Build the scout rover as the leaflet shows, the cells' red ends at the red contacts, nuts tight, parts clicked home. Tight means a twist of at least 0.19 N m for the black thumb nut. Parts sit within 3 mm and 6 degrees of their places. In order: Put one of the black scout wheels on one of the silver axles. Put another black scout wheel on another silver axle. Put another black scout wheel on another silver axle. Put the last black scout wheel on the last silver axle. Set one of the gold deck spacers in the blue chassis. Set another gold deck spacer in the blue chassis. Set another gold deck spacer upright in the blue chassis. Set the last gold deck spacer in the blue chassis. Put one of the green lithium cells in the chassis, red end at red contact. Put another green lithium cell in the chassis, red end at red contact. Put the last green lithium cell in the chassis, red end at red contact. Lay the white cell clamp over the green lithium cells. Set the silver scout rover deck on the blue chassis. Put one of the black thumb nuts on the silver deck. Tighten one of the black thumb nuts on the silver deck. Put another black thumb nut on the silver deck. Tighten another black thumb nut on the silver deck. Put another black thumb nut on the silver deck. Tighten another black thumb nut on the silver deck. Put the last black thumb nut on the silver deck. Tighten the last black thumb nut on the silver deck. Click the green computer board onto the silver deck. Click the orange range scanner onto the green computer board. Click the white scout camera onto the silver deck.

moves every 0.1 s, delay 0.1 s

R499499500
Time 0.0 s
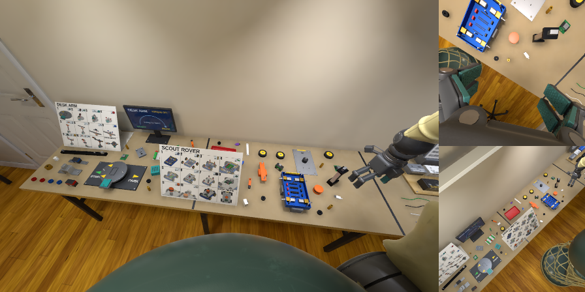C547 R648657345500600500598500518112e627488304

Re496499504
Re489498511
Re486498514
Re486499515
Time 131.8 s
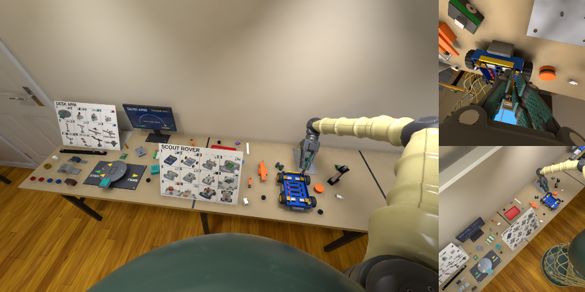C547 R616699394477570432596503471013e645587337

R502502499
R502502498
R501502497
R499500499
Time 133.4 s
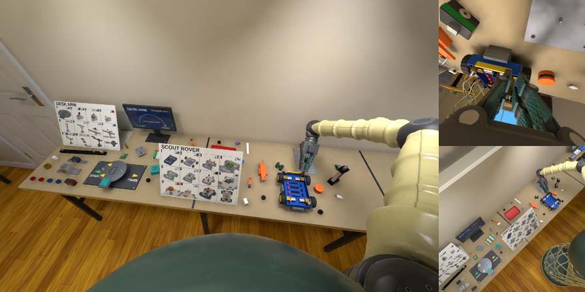C547 R617704393477570433596504471012e643590338

R499502500
R500502500
R500502500499500500500
R500502500
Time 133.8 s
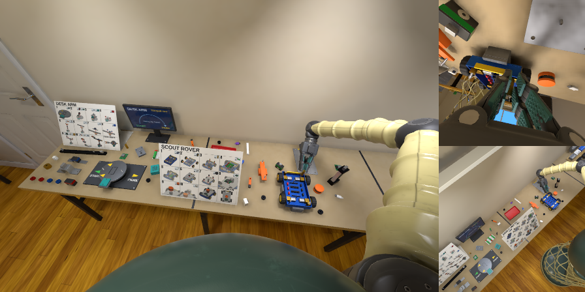C547 R617705393477570432596504471012e643590338

R499502499
R499502499
R500502499500500500500
hold
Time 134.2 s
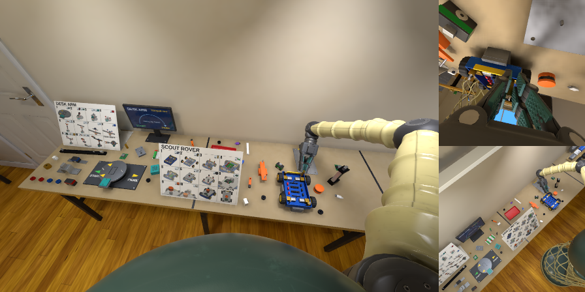C547 R617706393477569432596503471012e642591339

R499501500
R499502500
hold
R500501499
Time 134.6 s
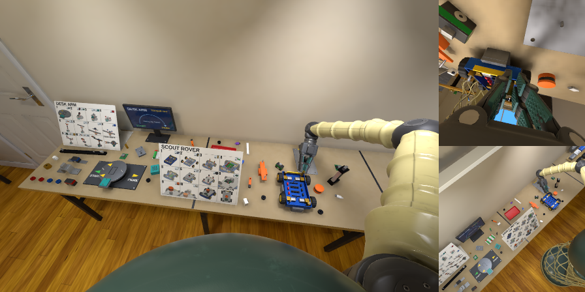C547 R617706393477569432596503471012e642592339

R500501499500500499500
R500502499499500499500
hold
R499501500
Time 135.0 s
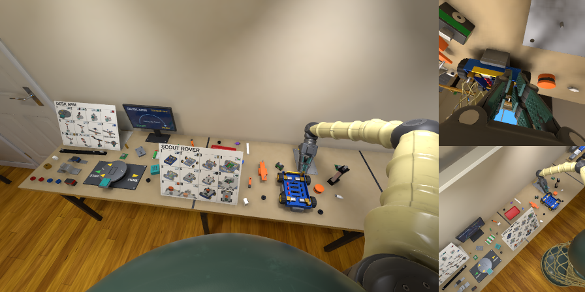C547 R617707393477569431596502471012e641592340

R499502500
R500502499500501500500
R500502499
R500502499500500500500
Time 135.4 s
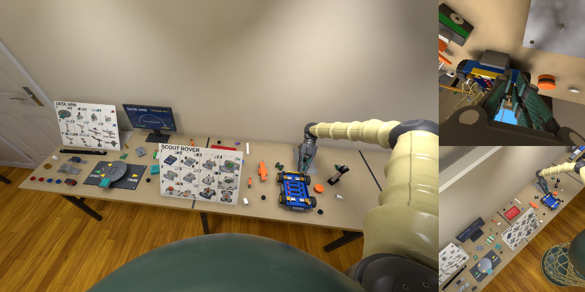C547 R617708393477569431595502470012e641593340

R499503500
R499503500
hold
R500501499
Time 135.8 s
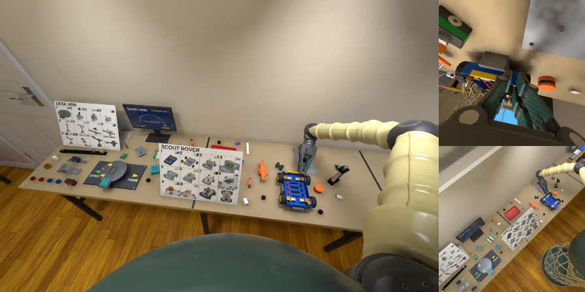C547 R617709393477569431595502470012e640593340

R500502499
R500503499500500499500
R499503499
R499504499
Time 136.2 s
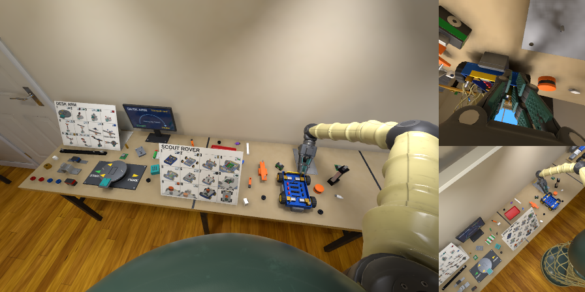C547 R617709394477569431595501470012e640594341

R499504499500500500500
R499504499499500500500
R499503499
hold
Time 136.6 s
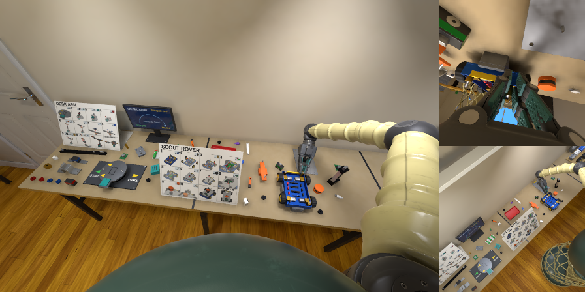C547 R617710394477567430595501470012e640594342

R500500500500500500500
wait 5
R500498500
R499496500
R499494500
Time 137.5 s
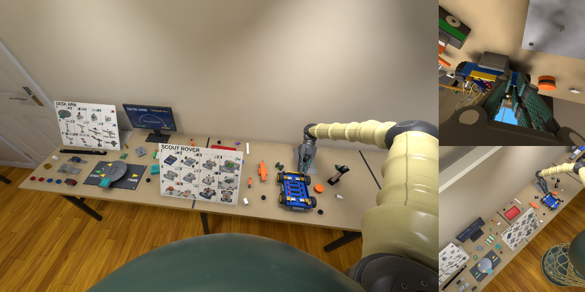C547 R617709393477568430595501470012e640594341

R499493500
R499493500
R499493500499500501500
R499494499
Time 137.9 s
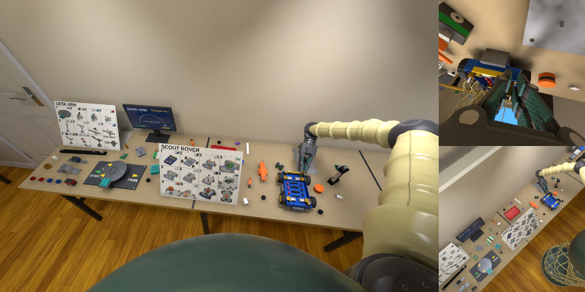C547 R617707393477567430595501470012e640593341

R499494499
R499493499
R499493499
R499493499
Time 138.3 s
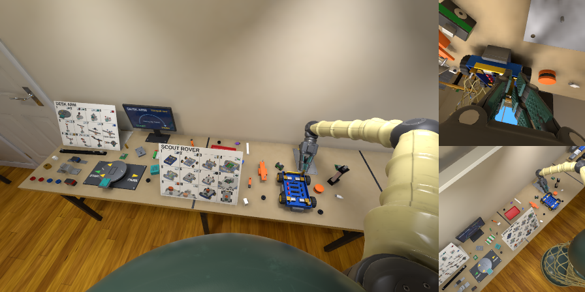C547 R616704393477567429595501470012e641591340

R499494499500500501500
R499495499
R499496499
hold
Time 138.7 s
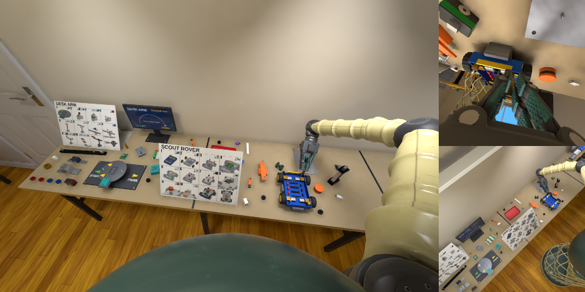C547 R617702393476567430595502470012e642590339

hold
hold
R499501500
R499503500499500500500
R499504499
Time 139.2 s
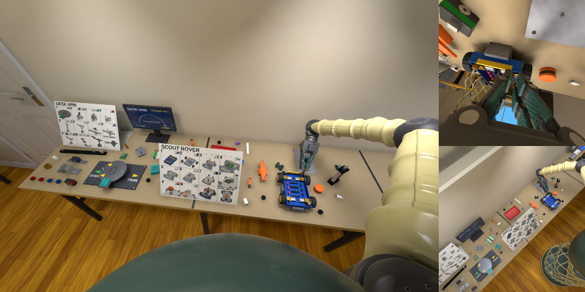C547 R617702393476567429595502470012e642590339

R499505499
R499506499
R499499499
hold
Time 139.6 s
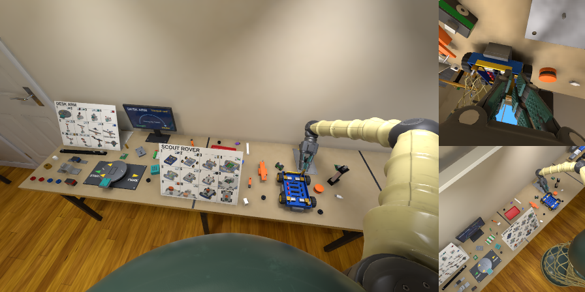C547 R617703394476565428595502470012e641592341

hold
hold
hold
hold
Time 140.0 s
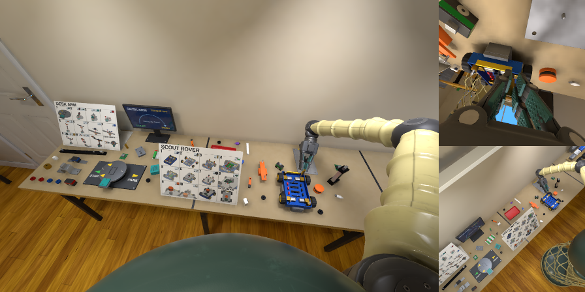C547 R616703393476566429595502470012e641591340

R500500500
R500502500
R500504500
R500504499
